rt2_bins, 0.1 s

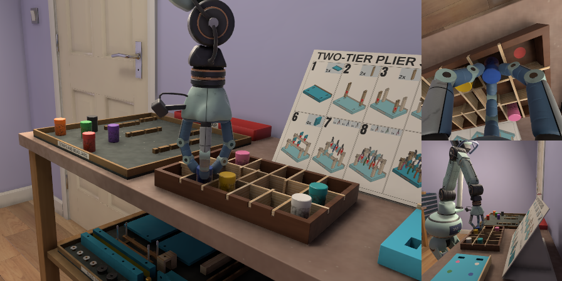R 399 -142 54, 0 0 -100, 50 87 0, 24, tips 0 -21 146, 17 10 146, -17 10 146. Base. Camera 84 -712 280, 48 84 -26, 87 -49 4

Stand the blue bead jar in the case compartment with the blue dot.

0 128 128 128 128 128 128 236 128 124 130 133 132 130 124 131 130 128 128 128
